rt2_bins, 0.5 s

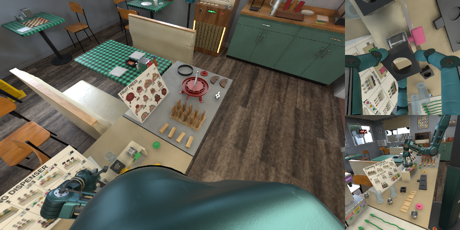R 323 266 207, 0 2 -100, -95 33 1, 57, tips 0 -38 152, 28 16 151, -35 20 153. Base. Head -25 55. Camera 95 -31 924, 52 -24 -82, -42 -91 0

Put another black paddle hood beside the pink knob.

0 135 118 115 128 129 107 183 128 127 128 130 129 129 127 129 129 128 128 128 128 128
